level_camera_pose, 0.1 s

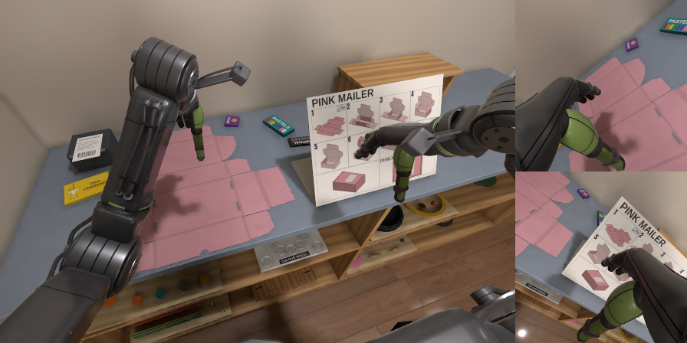R 234 348 316, 0 100 0, -30 0 95, 96, tips 15 -12 123, 21 106 124, 4 106 125, -13 107 122, -28 104 102. L -136 337 414, 0 100 0, 30 0 -95, 96, tips 15 12 123, 21 -106 124, 4 -106 125, -13 -107 122, -28 -104 102. Base. Head -18 47. Camera 580, 0 73 68, 100 1 0
R558587329500600500470500595096t500500500i500500500m500500500r500500500l500500500 L466584354500600500530500405096t500500500i500500500m500500500r500500500l500500500 B500500500 E500500

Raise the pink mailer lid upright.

L465584353500600500530500405096
